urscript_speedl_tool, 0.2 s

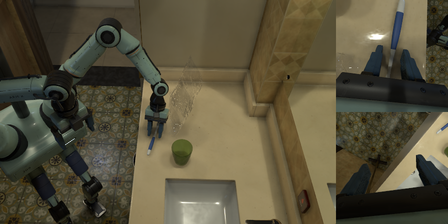R -282 827 593, 0 100 0, 73 0 69, 94. L -49 1161 845, -10 91 -41, -97 0 23, 38. Camera 1961, 1 77 64, 100 -1 0

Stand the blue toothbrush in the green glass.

speedl(in_tool([0.000, 0.000, 0.000, 0.00, 0.00, 0.00]), a=5) # right
rq_move(0) # right
speedl(in_tool([0.000, 0.000, 0.000, 0.00, 0.00, 0.00]), a=5) # left
rq_move(167) # left
